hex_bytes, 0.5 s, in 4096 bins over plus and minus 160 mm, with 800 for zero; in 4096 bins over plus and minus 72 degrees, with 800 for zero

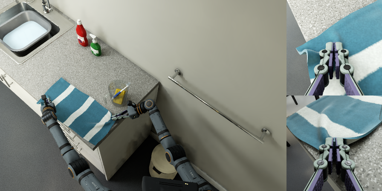R -100 1482 720, -92 35 -20, -14 18 97, 2. L -520 1483 827, -31 54 78, 93 0 38, 1. Camera 1505, 4 86 51, 100 -5 0

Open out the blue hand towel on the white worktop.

8168238267FC7EF7FFFFF8117E08228128227FDF36
